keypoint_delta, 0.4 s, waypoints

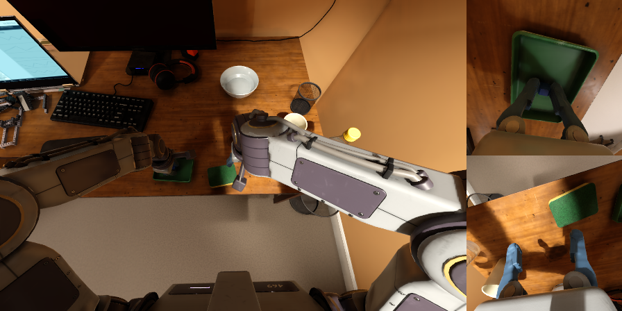R 33 438 151, 0 100 0, -100 0 -2, 72. L -208 544 165, 0 100 0, -11 0 -99, 15. Base. Camera 1312, 0 93 36, 100 0 0

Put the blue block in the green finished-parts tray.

R500500500 L500500500499500488501500511 B500500500
